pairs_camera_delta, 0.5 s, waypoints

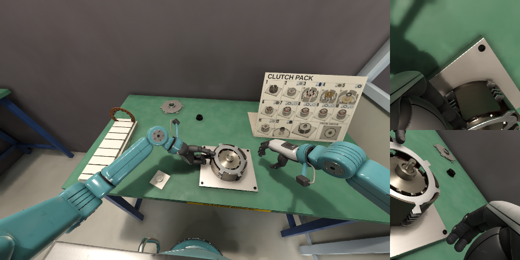R 283 115 543, -5 59 80, -43 -74 52, 40, tips 15 19 124, 23 74 125, 7 74 125. L 66 101 542, 100 4 -7, -1 -78 -62, 0, tips 15 -35 125, 17 -52 126, 6 -44 63. Base. Camera 545, 0 -68 -74

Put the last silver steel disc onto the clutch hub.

R: position x=+0 y=+0 z=+0 rotation rx=-0.2 ry=+0.1 rz=+0.0 grip=-1 thumb thumb_x=+0 thumb_y=-1 thumb_z=+0 index index_x=+0 index_y=+0 index_z=+0 middle middle_x=+0 middle_y=+0 middle_z=+0 | L: position x=-67 y=-17 z=-7 rotation rx=+10.0 ry=-6.1 rz=+10.7 grip=+13 thumb thumb_x=+0 thumb_y=+7 thumb_z=+0 index index_x=-2 index_y=-16 index_z=-1 middle middle_x=+0 middle_y=+0 middle_z=+7 | base forward=+0 left=+0 turn_left=+0.0
